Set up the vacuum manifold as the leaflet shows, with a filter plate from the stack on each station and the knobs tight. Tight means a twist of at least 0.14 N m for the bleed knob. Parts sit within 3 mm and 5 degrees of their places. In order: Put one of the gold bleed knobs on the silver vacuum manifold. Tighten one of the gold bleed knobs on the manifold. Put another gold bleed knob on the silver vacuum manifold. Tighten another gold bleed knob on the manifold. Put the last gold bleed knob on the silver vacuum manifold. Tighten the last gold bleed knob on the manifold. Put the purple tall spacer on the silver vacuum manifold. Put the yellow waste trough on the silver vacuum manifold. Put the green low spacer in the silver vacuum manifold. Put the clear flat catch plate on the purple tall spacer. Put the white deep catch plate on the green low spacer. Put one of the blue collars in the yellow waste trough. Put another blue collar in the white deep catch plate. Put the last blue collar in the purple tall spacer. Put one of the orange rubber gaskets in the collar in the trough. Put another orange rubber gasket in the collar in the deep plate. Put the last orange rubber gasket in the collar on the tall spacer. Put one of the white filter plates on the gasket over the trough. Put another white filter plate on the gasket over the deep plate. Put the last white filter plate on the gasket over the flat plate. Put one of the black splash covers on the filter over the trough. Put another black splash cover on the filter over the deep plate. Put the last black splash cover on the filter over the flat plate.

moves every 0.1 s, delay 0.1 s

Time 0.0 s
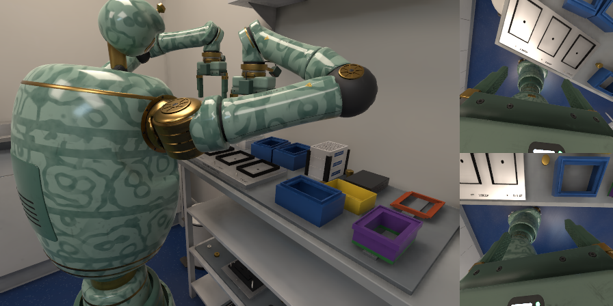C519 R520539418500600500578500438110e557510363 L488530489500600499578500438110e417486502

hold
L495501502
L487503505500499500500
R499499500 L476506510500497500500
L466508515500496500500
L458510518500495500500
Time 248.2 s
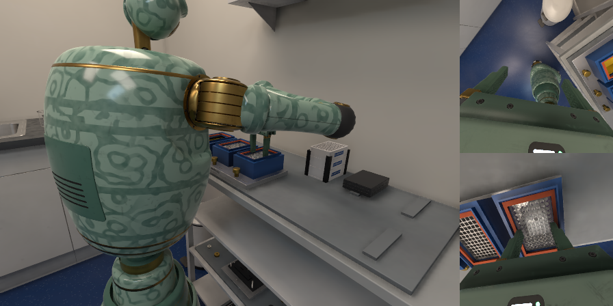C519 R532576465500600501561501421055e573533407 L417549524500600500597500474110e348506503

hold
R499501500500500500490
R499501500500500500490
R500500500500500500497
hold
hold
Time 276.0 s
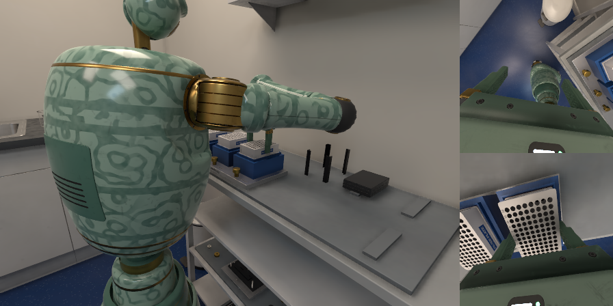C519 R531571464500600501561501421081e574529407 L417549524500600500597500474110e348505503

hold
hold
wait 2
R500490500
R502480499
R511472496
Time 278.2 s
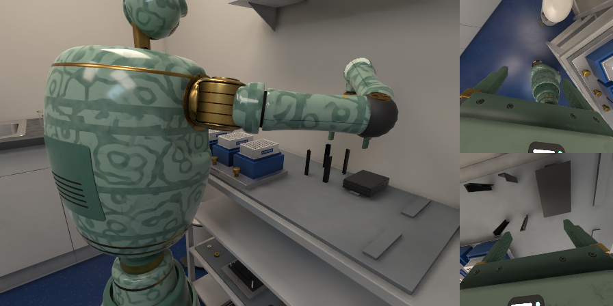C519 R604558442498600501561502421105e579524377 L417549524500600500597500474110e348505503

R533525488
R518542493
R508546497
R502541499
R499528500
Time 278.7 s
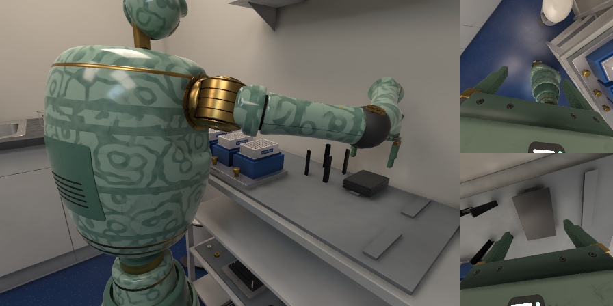C519 R620573437499600501560502420105e578531379 L417549524500600500597500474110e348505503

R499518500
R499508500
hold
R500500500
hold
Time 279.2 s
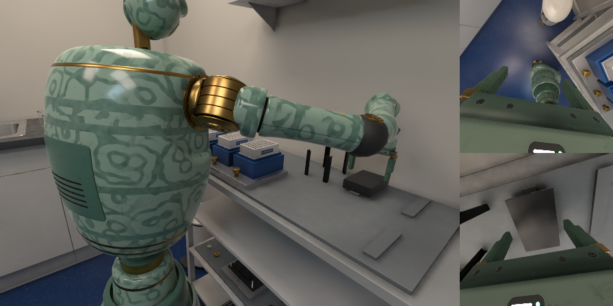C519 R620582437500600502560502420105e577535378 L417549524500600500597500474110e348505503

R500500500
R500506500
R500513499500499499500
R499513499
R499510500500500500500
R500505500
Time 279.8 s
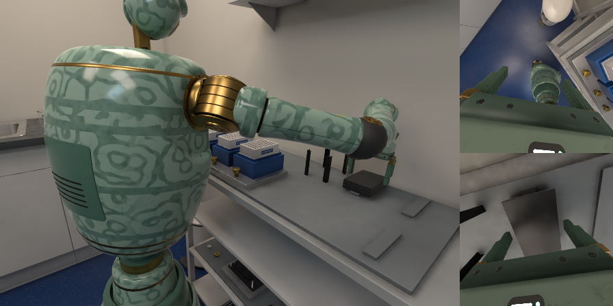C519 R620587437500600502561501421105e577537378 L417549524500600500597500474110e348505503

hold
hold
R499499500500500500470
hold
hold
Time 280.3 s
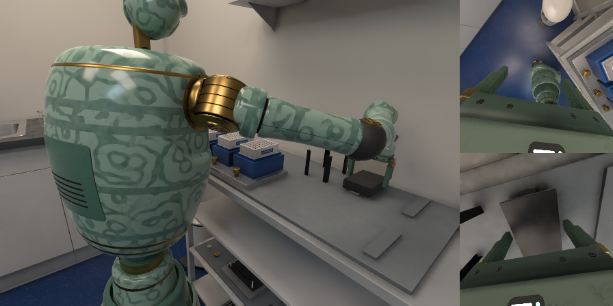C519 R620588437500600501561501421090e577537379 L417549524500600500597500474110e348505503

hold
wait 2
R500490500
R500479500
R500467500
R500457500
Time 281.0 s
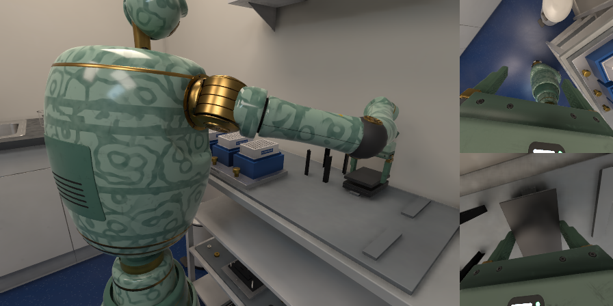C519 R620584437500600502561501421088e577536379 L417549524500600500597500474110e348505503

R499450501
R495451504
R482462514
R469476524
R461489530
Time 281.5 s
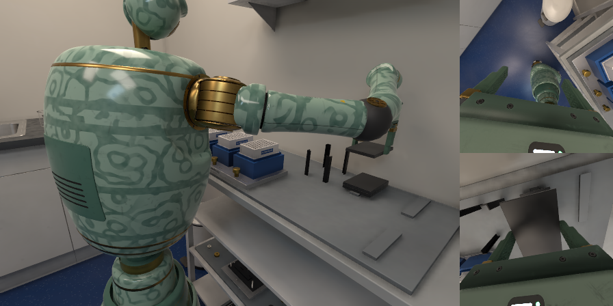C519 R616560440500600502561501421088e579526381 L417549524500600500597500474110e348505503

R457496533
R457500533
R456500533
R456500533
R456500533
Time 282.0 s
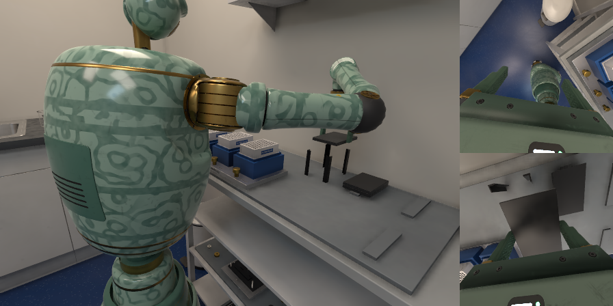C519 R593557456500600501561500421088e579524388 L417549524500600500597500474110e348505503

R456500532e496502528
R457499532
R458500532
R457500532
R457499532
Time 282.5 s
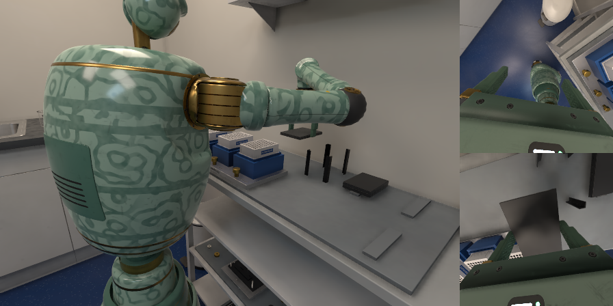C519 R569558473500600500561500421088e575523404 L417549524500600500597500474110e348505503

R457499532
R456500532e484499537
R457499532501500500500e481500537
R458499532e479499536
R458499531e476497535
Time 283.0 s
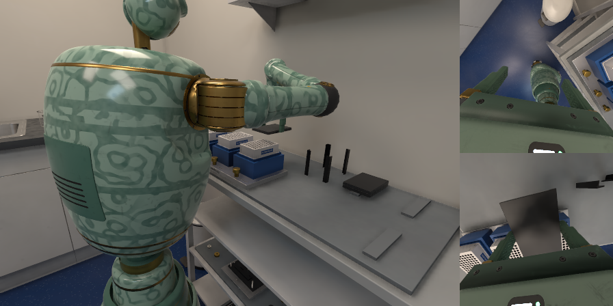C519 R544558489500600500561500421088e566521423 L417549524500600500597500474110e348505503

R458500531e473497535
R457499532e469497535
R457500531e466498534
R457500532e462498532
R458500531e459498530
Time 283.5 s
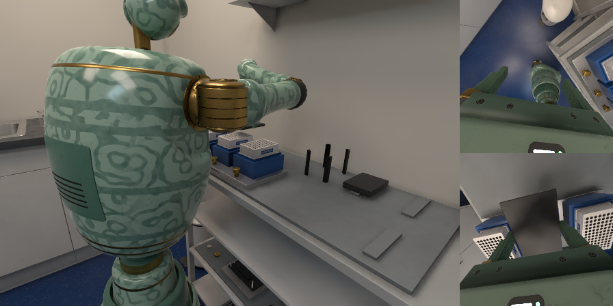C519 R520558506499600500561500420088e549519442 L417549524500600500597500474110e348505503

R458499531e454497529
R460500530
R463503527
R475509518
R488513509
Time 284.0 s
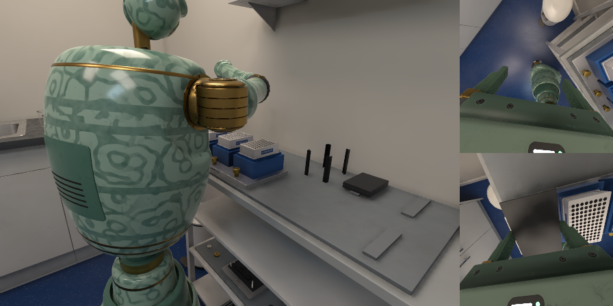C519 R497559522499600500561500420088e523517456 L417549524500600500597500474110e348505503

R497510503
R501503500500500500500
R501500499
hold
R499500499
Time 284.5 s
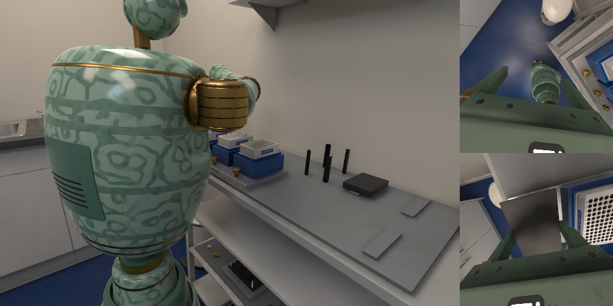C519 R494562524499600500561501420088e518519457 L417549524500600500597500474110e348505503

R495501497
R491503494
R491503493
R492503493500500501500
hold
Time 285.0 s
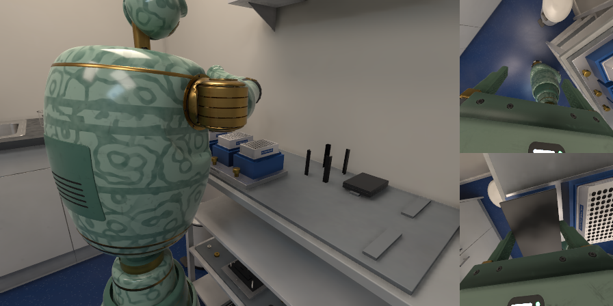C519 R491564522500600500561500420088e519520457 L417549524500600500597500474110e348505503

hold
hold
hold
R499500499
R499502499
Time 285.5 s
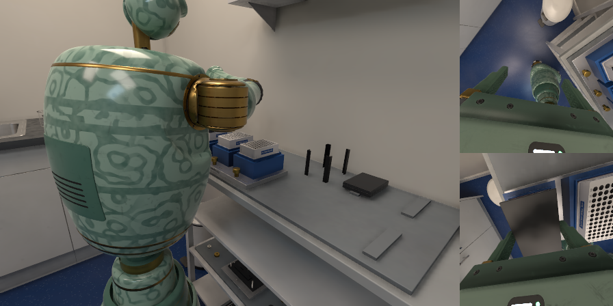C519 R490564521499600500561501420088e520520456 L417549524500600500597500474110e348505503

R500504500
R500505500
R500505499
R500504499
R500503499
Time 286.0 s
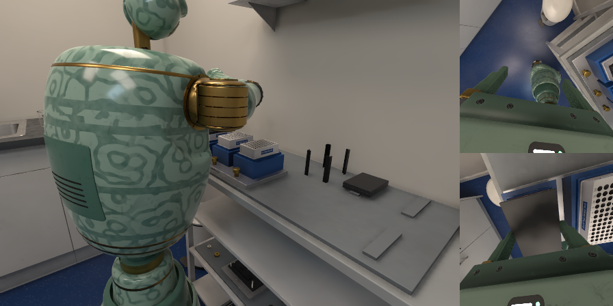C519 R489567521499600500561501420088e520522456 L417549524500600500597500474110e348505503

hold
hold
R500501500500500500514
hold
hold
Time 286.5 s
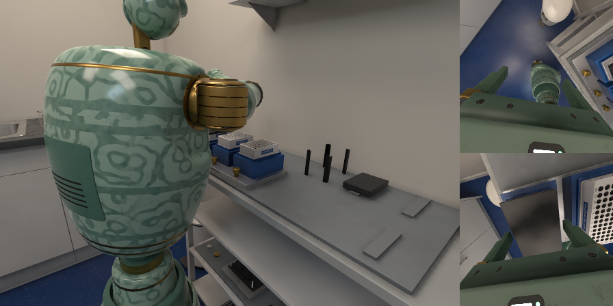C519 R489568521499600500561501420102e520522456 L417549524500600500597500474110e348505503

hold
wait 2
R501489499
R504478497
R515476488
R529479479
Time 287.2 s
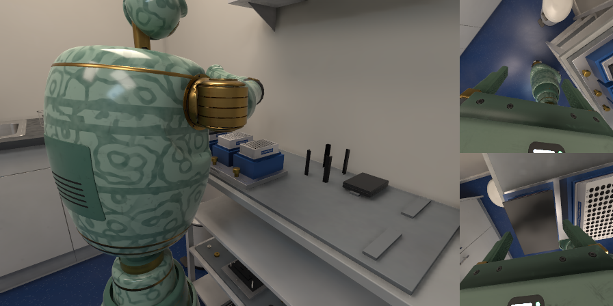C519 R491562520499600500561501421102e521520456 L417549524500600500597500474110e348505503

R539488473
R544495469
R545499468e545505470
R546500467e542507467
R545500467e538505465
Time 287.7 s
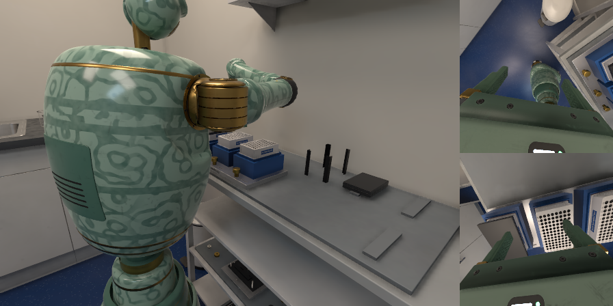C519 R514557506499600501561501421102e545518445 L417549524500600500597500474110e348505503

R546501467e535503464
R546501467499500500500e531503463
R546500467499500500503e528504461
R546499467e524503462
R545500467e521504462
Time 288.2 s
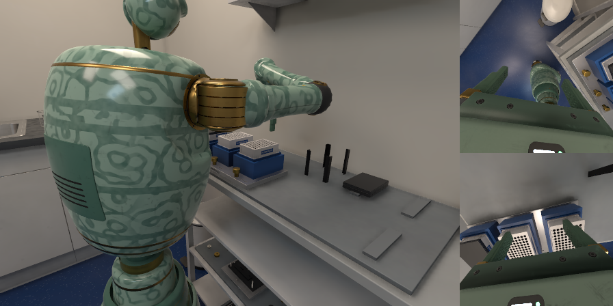C519 R539557489499600501561502421105e564520426 L417549524500600500597500474110e348505503

R545501467
R546500467
R546500467
R545500467e510504464
R545500467e507506467
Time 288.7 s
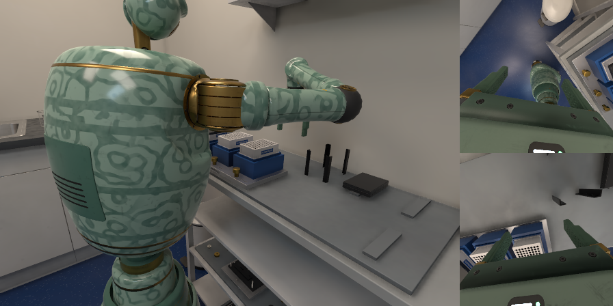C519 R565557473499600501561501421105e575522406 L417549524500600500597500474110e348506503

R545500467e505504469
R545500467e504502472
R545500467e502503473
R544499468e501502478
R544499468
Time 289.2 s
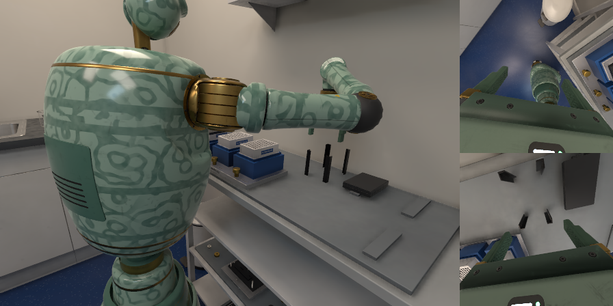C519 R591557456499600501561502421105e578524389 L417549524500600500597500474110e348505503

R543500468
R544501468
R542507469
R537516472
R524532482
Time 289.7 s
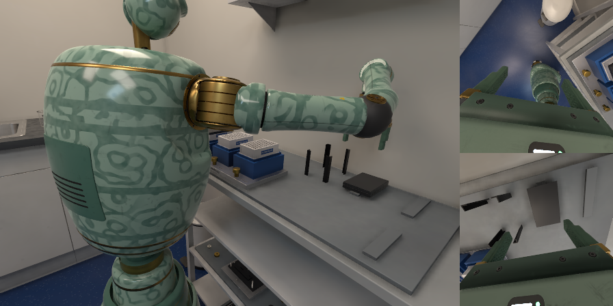C519 R615559440499600502561502421105e579525381 L417549524500600500597500474110e348505503

R511546492
R503548498
R500542499
R499529500
R499517500
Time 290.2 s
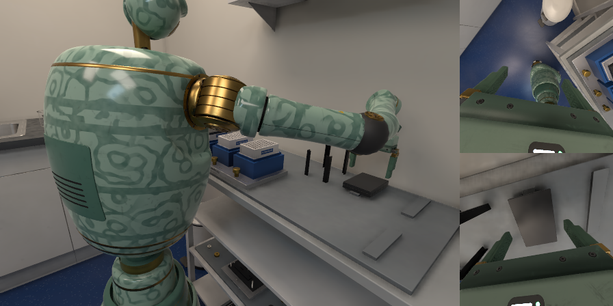C519 R620582437500600501561501421105e578534379 L417549524500600500597500474110e348505503

R499508500
hold
hold
R499506500
R499513500
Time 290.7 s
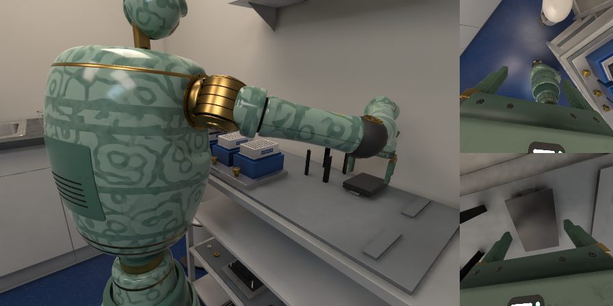C519 R620585437500600502561501420105e577536378 L417549524500600500597500474110e348505503

R499514500
R499510500
R499505500
R500502500
R500500500
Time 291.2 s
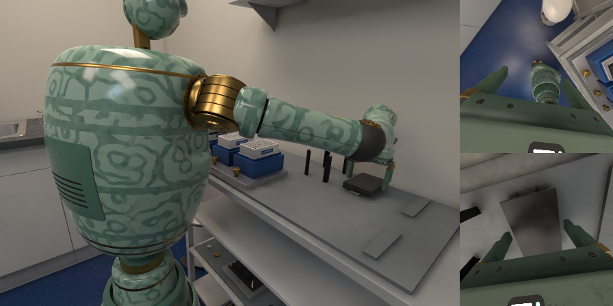C519 R620590437500600501561501421105e577538378 L417549524500600500597500474110e348505503

hold
R500499499500500500470
hold
hold
hold
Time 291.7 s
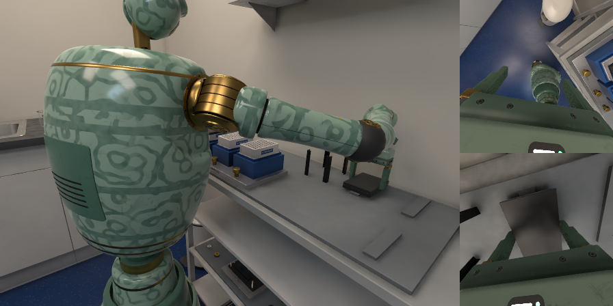C519 R620591437500600501561501420088e577538379 L417549524500600500597500474110e348505503

R499499500
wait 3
R500490500
R500478500
R500465500
R500455500
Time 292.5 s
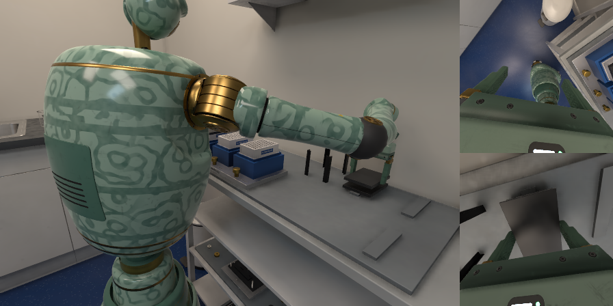C519 R620584437500600502561501420088e577536378 L417549524500600500597500474110e348505503

R500448501
R496447503
R483458511
R469471519
R459486526
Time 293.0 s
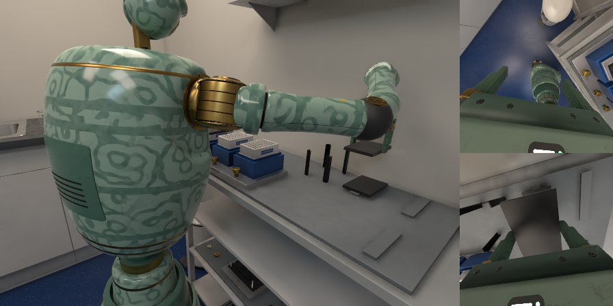C519 R615559440501600502561501421088e579526380 L417549524500600500597500474110e348505503

R454495529
R453499529e500502511
R451500530
R451501531
R452500530
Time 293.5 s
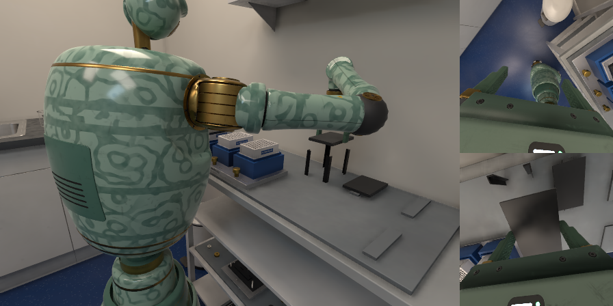C519 R589557454500600501561500421088e579524385 L417549524500600500597500474110e348505503

R451500530
R452500530
R452500529501500500500e495500530
R452500529e493501533
R453500529e491498535
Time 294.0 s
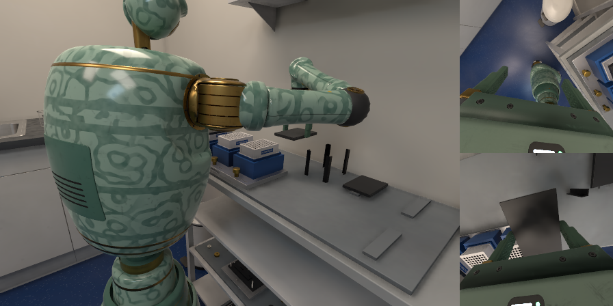C519 R562557469500600501561500420088e577523399 L417549524500600500597500474110e348505503

R452500529e489496537
R452499529e486496537
R452499529e483496538
R453499529e480496538
R452500528e477498538
